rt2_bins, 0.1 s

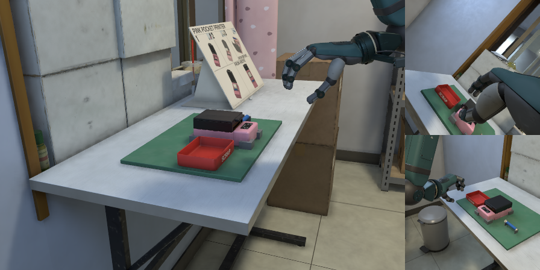R 432 161 905, 51 21 -83, 78 28 55, 41, tips 15 18 124, 21 73 125, 4 76 125. Camera 332 937 1074, 37 -87 -33, -92 -38 -3

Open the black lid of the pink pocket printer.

0 147 125 122 130 124 124 165 128 125 128 128 126 128 128 126 128
